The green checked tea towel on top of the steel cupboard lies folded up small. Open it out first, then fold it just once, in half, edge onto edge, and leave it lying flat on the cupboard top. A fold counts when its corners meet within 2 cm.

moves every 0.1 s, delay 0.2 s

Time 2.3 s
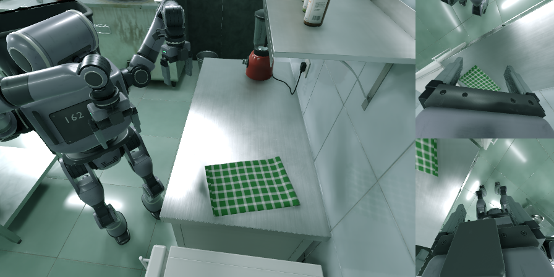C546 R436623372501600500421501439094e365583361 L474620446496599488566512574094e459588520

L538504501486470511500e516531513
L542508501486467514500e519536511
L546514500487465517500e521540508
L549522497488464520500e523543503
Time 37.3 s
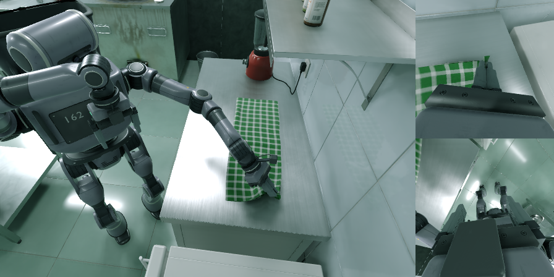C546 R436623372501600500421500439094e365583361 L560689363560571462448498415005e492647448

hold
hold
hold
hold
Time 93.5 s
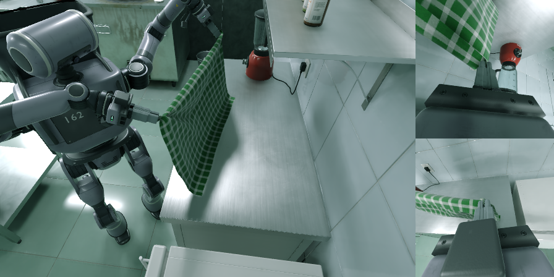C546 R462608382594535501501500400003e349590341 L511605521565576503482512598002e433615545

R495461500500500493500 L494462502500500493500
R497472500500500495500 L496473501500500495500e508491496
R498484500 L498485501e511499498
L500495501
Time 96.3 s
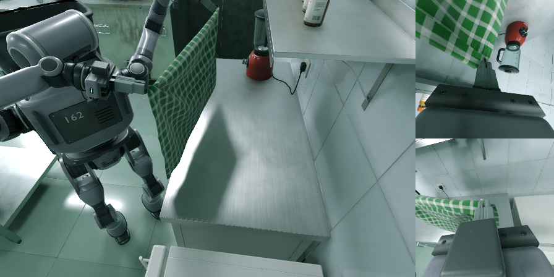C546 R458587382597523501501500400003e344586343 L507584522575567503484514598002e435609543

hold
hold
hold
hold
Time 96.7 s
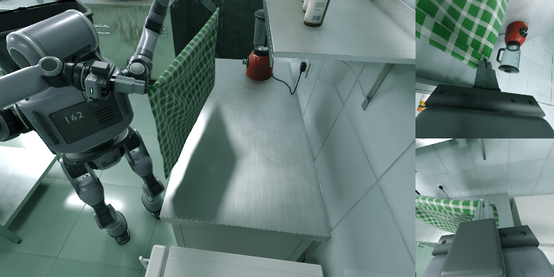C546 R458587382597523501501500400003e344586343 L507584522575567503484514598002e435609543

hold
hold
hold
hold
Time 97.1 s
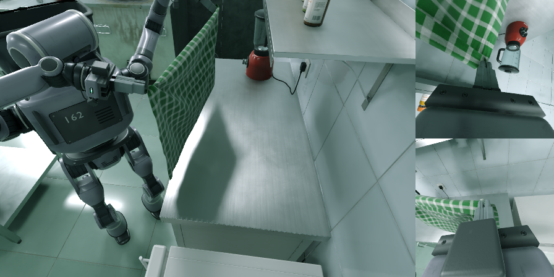C546 R458587382597523501501500400003e344586343 L507584522575567503484514598002e435609543

hold
hold
hold
hold
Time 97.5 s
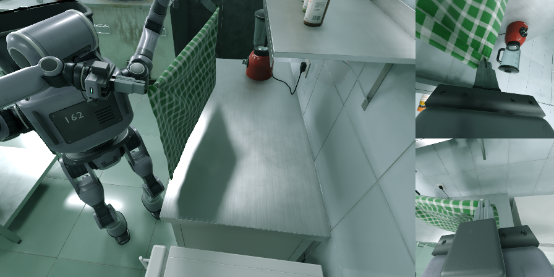C546 R458587382597523501501500400003e344586343 L507584522575567503484514598002e435609543

hold
hold
hold
hold
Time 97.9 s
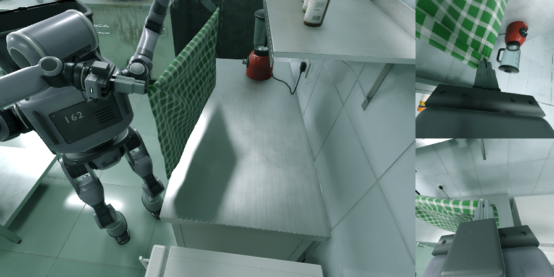C546 R458587382597523501501500400003e344586343 L507584522575567503484514598002e435609543

hold
hold
hold
hold
hold
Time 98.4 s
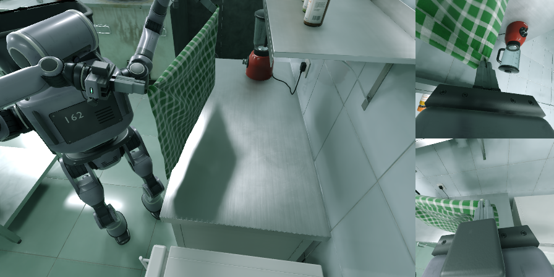C546 R458587382597523501501500400003e344586343 L507584522575567503484514598002e435609543

hold
hold
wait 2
R501505500 L502507499
R503512499500500498500 L504515499500499500500
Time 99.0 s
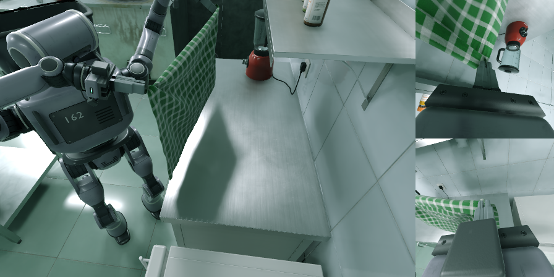C546 R458587382597523501501500400003e344586343 L507584522575567503484514598002e435609543

R508522498500500496500 L508527497500499501500
R513529497500500495500 L512537496500500502500
R521535495501500496500 L519542493501500504500
R527537494501500496500 L526542492500500505500
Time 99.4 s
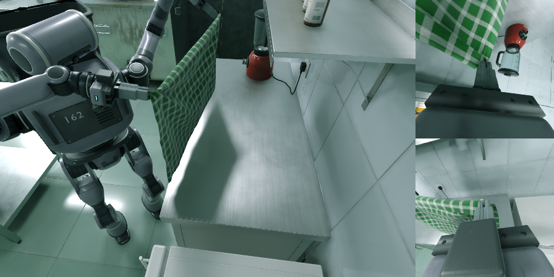C546 R461595381598519501501500400003e347591340 L510594521574567504483513598002e436616545

R533536491500500496500 L531538490500500507500
R536534489500500497500 L534534489500500507500
R538533488500500498500 L536532489500500507500
R538533488 L537532489499500507500
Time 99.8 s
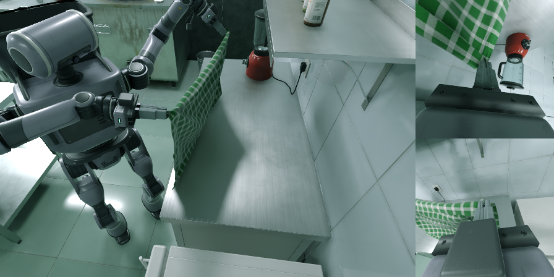C546 R474610378599514501501500400003e359605337 L522611517567574504482511598002e442620544

R538533488500500499500 L536532489499500507500
R538533488 L535532489500500506500e528504490
R538533488 L534532489500500505500
R539531488 L535531489500500504500
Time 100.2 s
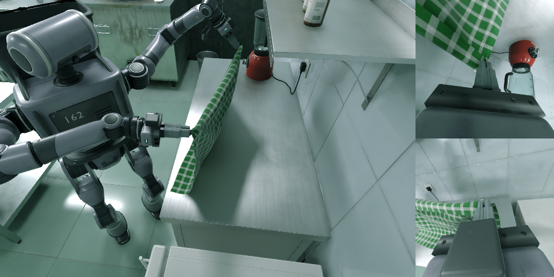C546 R490624373599513501501500400003e371617340 L538624513559580503481510598002e453620541

R539531489 L535531490500500504500
R538532489e526533525 L534532490500500504500
R534535490e525539528 L531537491500500505500
R527539491e519538527 L524541493500500506500
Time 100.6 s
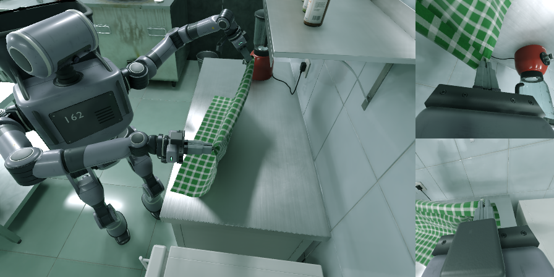C546 R507638368599513501501500400003e382629349 L552638508554584503480509598002e464622535

R512542496e510540517 L509545497499500510500
R496542500500500502500e496538502 L493546502499500514500
R483540503500500506500e487530490 L480545506499500517500
R477538506500500509500e485520485 L474543509499499518500
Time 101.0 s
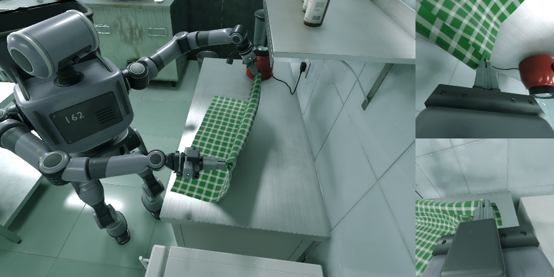C546 R513655366599514501501500400003e386645356 L557656506541591502479507598002e469624531

R474537509500500513500e487506483 L470540510499499518500
R473537509499500516500e489492483 L468537510499500517500
R472533508499500519500e492481485 L468533509499500515500
R472530508500500521500 L469528510500500513500
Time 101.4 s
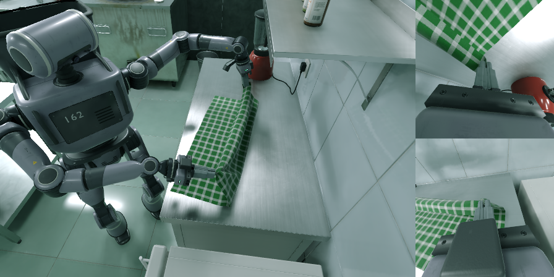C546 R502671369595531501501500400003e380649349 L546674510517598501478503597002e468624533

R471527509500500521500 L469526510500500509500
R471525508500500521500 L468524510500500507500
R473521508500500520500 L470521508499500505500
R475518508499500518500 L472518508e482499510
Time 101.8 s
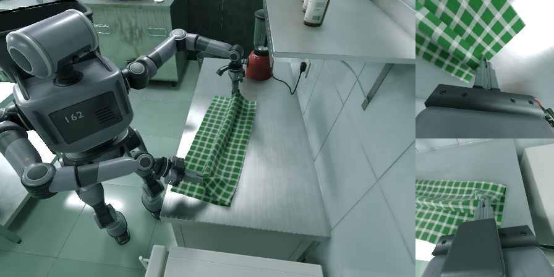C546 R491683373582557500501500400003e379641346 L533685514503600501478500597002e463622536

R481513506499499514500 L479513506500500502500
R488507504500499509500 L486507504
R494503502
R498501501500500502500 L498501501
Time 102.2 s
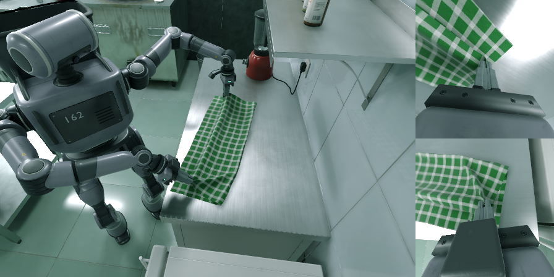C546 R482688375569572501501500400003e379637346 L524690517500600501478499598002e457621539

hold
R501500500 L500500500
hold
hold
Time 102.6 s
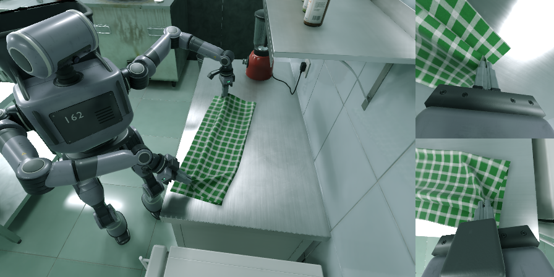C546 R482689375568574501501500400003e379636346 L523691517500600501478499597002e456621539

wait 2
R496500501501503503500 L496499503500503503500
R492499503502507506500 L491498505500507506500
R488498505502510510500 L486497507500511510500
R485499505501512512500 L483498508499513512500
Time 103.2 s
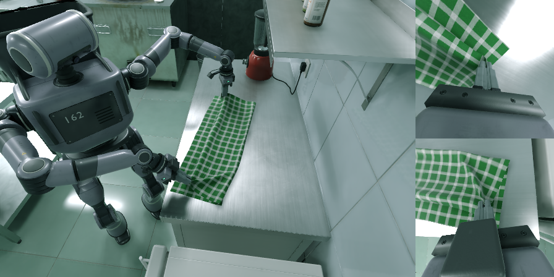C546 R480688376565576499497501400003e380635347 L522690518496600501483498598002e456621539

R483502505501513513500 L481500508499513512500
R482504505501513512500 L480503507499511511500
R485509504501510510500 L484507506499510509500
R490513503500507507500 L489511504499508508500
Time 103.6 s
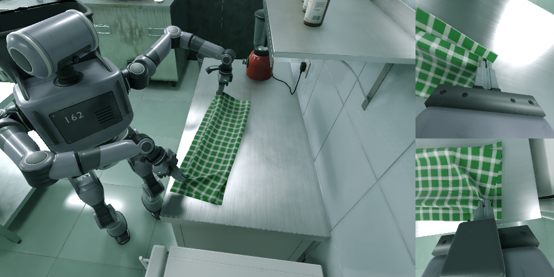C546 R475689378552585491481501402003e382632349 L515690521482598501499498600002e457620539

R499514500500504504500 L498512501499505505500
R504511499 L503511498
R504507499 L504506498500501500500
R502502500 L501502499
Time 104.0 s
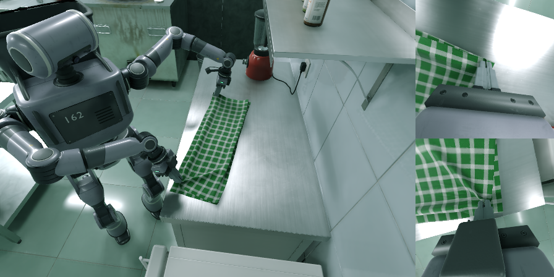C546 R472694379543590487472500404003e385633353 L512695522473596502509500600002e460621537

hold
hold
hold
R500496500 L502496501500500502500
R501491500 L503491502501500505500
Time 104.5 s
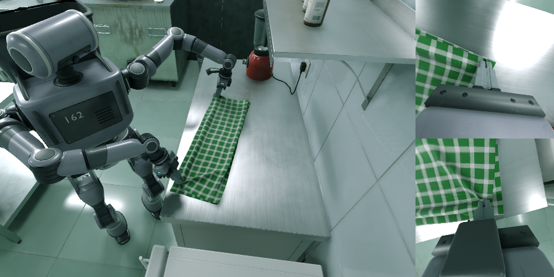C546 R473695379543589487472500404003e385634353 L512695521473596502509500600002e460621537

R502486500 L503486503501500507500
R502484501 L503484503501500508500
R501486501 L503486504501500507500
R501489500 L503489503501500506500
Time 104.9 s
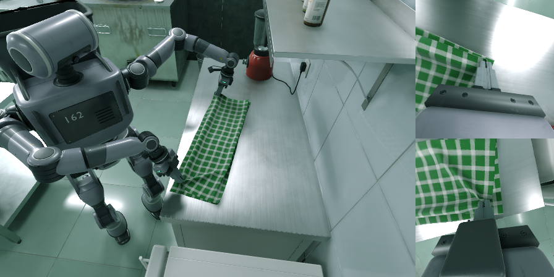C546 R473690379543589488472500404003e385631353 L513691522466594503509500600002e464622535

L502494502
R500498500 L501498501
hold
hold
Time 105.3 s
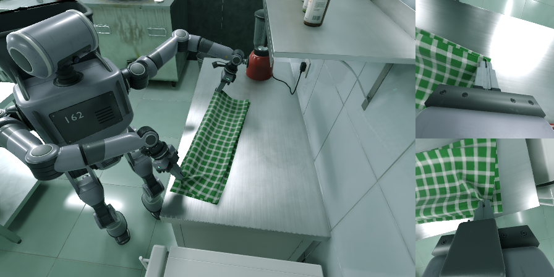C546 R473687379543589488472500404003e385630354 L514687523459591503509500600002e467623533

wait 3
R501499499 L500499500
R504496498499500498500 L503496499501499499500
R508491497499499495500 L508492498501498497500
R514485496498498491500 L514487496500497494500
R520481494497497488500 L518482494500496491500
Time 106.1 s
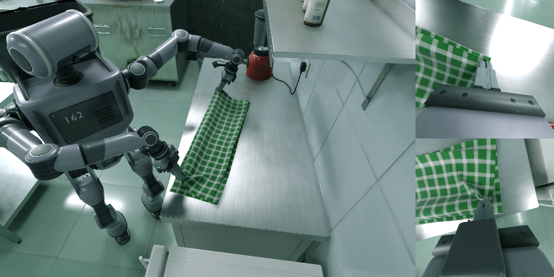C546 R475685379546588487473500404003e385629353 L516686523461592503507499600002e467622533

R523479493496497486500 L521479493500495491500e500504500
R524478492496497485500 L522479493500495491500e504504498
R524479492496497484500 L523480493500495492500
R525480492496497483500 L522480493501495492500
